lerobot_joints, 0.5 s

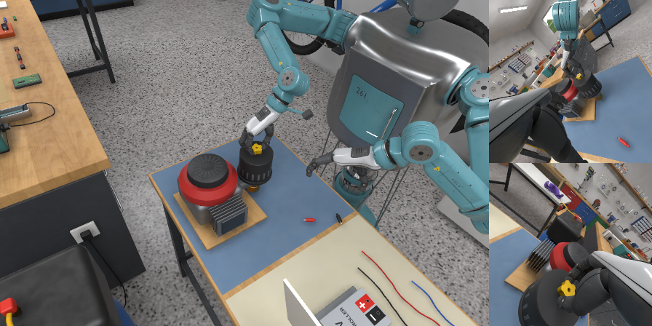R joints 115 22 -113 106 63 -73 100, 530 -79 204, 0 0 -100, 99 -16 0, 25, tips 15 26 124, 21 66 125, 4 66 125. L joints 56 47 -32 121 75 -81 3, 461 161 254, 6 -8 -99, -59 80 -11, 96, tips 15 21 118, 21 -115 119, 4 -116 120. Torso joints 311. Base. Camera 965 437 846, -42 -55 -72, -82 57 4
{"right_j1.pos": 114.5, "right_j2.pos": 22.5, "right_j3.pos": -112.9, "right_j4.pos": 105.7, "right_j5.pos": 63.3, "right_j6.pos": -73.1, "right_j7.pos": 99.9, "right_grip.pos": 26, "right_thumb_x.pos": 14.7, "right_thumb_y.pos": 26.5, "right_thumb_z.pos": 124.3, "right_index_x.pos": 20.8, "right_index_y.pos": 65.7, "right_index_z.pos": 125.4, "right_middle_x.pos": 3.6, "right_middle_y.pos": 66.5, "right_middle_z.pos": 125.2, "left_j1.pos": 56.4, "left_j2.pos": 46.5, "left_j3.pos": -32.4, "left_j4.pos": 120.9, "left_j5.pos": 74.8, "left_j6.pos": -81.2, "left_j7.pos": 2.6, "left_grip.pos": 100, "left_thumb_x.pos": 14.9, "left_thumb_y.pos": 20.7, "left_thumb_z.pos": 118.2, "left_index_x.pos": 21.3, "left_index_y.pos": -115.0, "left_index_z.pos": 119.1, "left_middle_x.pos": 3.7, "left_middle_y.pos": -115.6, "left_middle_z.pos": 120.2, "t1.pos": 310.8, "forward.pos": 0.0, "left.pos": 0.0, "turn_left.pos": 0.0}

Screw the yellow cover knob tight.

{"right_j1.pos": 110.7, "right_j2.pos": 5.1, "right_j3.pos": -109.7, "right_j4.pos": 81.1, "right_j5.pos": 82.2, "right_j6.pos": -102.4, "right_j7.pos": 138.2, "right_grip.pos": 9, "right_thumb_x.pos": 17.9, "right_thumb_y.pos": 57.6, "right_thumb_z.pos": 112.3, "right_index_x.pos": 20.4, "right_index_y.pos": 45.0, "right_index_z.pos": 117.7, "right_middle_x.pos": 4.2, "right_middle_y.pos": 55.7, "right_middle_z.pos": 121.3, "left_j1.pos": 56.9, "left_j2.pos": 46.5, "left_j3.pos": -32.3, "left_j4.pos": 121.3, "left_j5.pos": 75.0, "left_j6.pos": -81.7, "left_j7.pos": 3.2, "left_grip.pos": 100, "left_thumb_x.pos": 14.9, "left_thumb_y.pos": 20.1, "left_thumb_z.pos": 118.3, "left_index_x.pos": 21.4, "left_index_y.pos": -114.6, "left_index_z.pos": 118.4, "left_middle_x.pos": 3.8, "left_middle_y.pos": -115.6, "left_middle_z.pos": 120.2, "t1.pos": 307.6, "forward.pos": -0.1, "left.pos": 0.0, "turn_left.pos": 0.0}
